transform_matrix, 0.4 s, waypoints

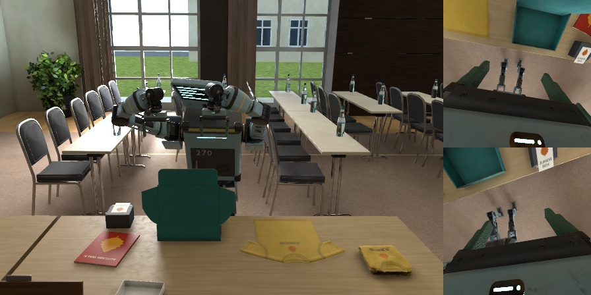R 391 -269 434, 0 0 -100, 0 -100 0, 110. L 497 38 473, 0 0 -100, 0 -100 0, 110. Base. Camera 2286 170 941, -96 -5 -29, -6 100 1
right matrix: 1.000 0.000 0.000 0.391 0.000 -1.000 0.000 -0.269 0.000 0.000 -1.000 0.434; gripper: 0.110
left matrix: 1.000 0.001 -0.001 0.497 0.001 -1.000 0.000 0.038 -0.001 0.000 -1.000 0.473; gripper: 0.110
base: 0.000 0.000 0.000

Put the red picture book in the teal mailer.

right matrix: 1.000 0.001 0.000 0.391 0.001 -1.000 0.000 -0.270 0.000 0.000 -1.000 0.434
left matrix: 1.000 0.001 -0.001 0.497 0.001 -1.000 0.001 0.037 -0.001 -0.001 -1.000 0.473
base: 0.045 -0.068 0.023
